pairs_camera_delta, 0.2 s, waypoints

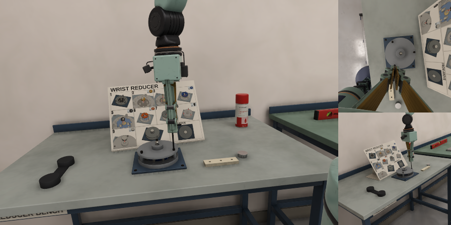R 12 48 716, 6 97 24, 14 -25 96, 4. Base. Camera 367, -6 -97 -25

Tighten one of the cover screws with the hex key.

position x=-1 y=+0 z=+0 rotation rx=+0.4 ry=+5.3 rz=+1.3 grip=-4 | base forward=+0 left=+0 turn_left=+0.0
